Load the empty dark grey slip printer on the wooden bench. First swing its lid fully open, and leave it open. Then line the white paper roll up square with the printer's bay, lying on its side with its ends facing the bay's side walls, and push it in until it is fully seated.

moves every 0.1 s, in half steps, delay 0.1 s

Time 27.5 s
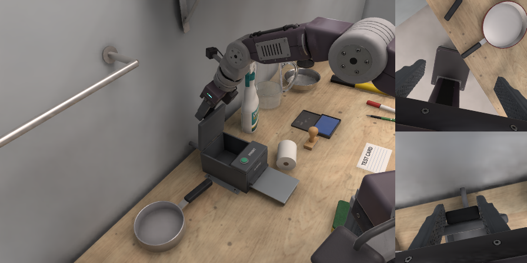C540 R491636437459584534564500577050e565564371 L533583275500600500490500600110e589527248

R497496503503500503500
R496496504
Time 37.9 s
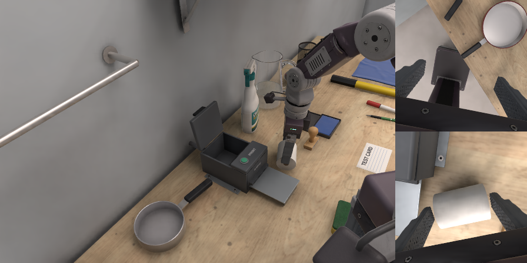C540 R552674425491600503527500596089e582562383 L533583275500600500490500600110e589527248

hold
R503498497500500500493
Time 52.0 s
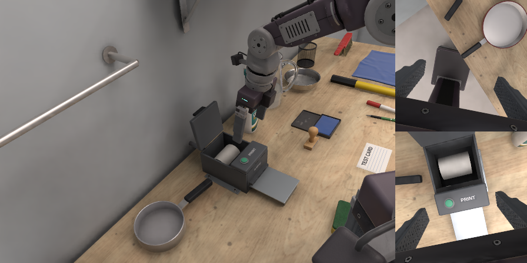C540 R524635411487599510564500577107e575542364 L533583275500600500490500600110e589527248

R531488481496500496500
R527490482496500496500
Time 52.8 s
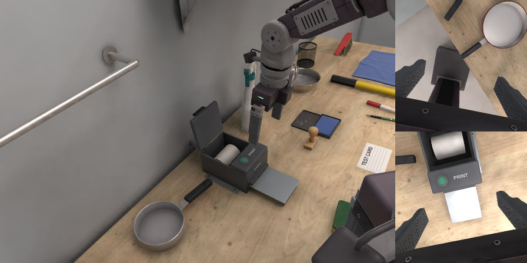C540 R531633406491599506564501577110e578538361 L533583275500600500490500600110e589527248

hold
hold
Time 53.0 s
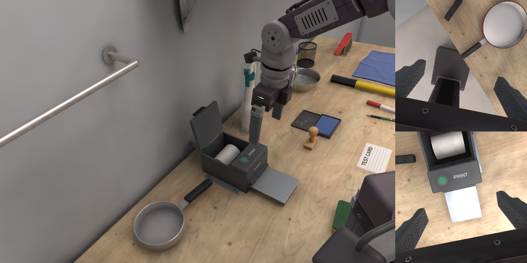C540 R531633406491599506564501577110e578538361 L533583275500600500490500600110e589527248

hold
hold
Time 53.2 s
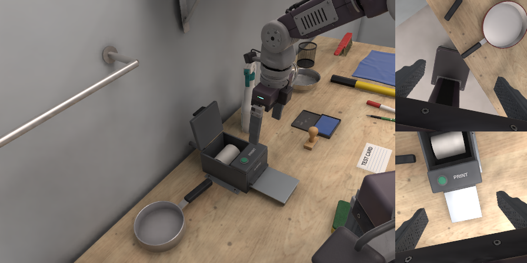C540 R531633406491599506564501577110e578538361 L533583275500600500490500600110e589527248

hold
hold
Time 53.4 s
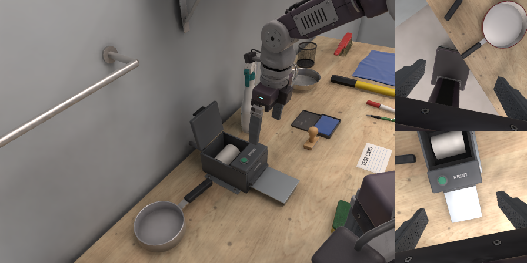C540 R531633406491599506564501577110e578538361 L533583275500600500490500600110e589527248

hold
hold
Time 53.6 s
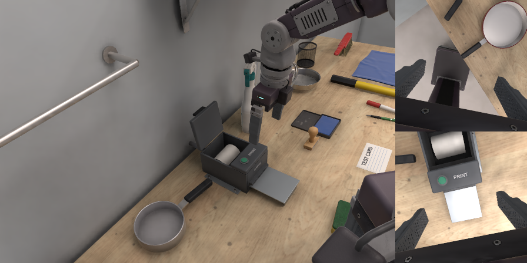C540 R531633406491599506564501577110e578538361 L533583275500600500490500600110e589527248

done
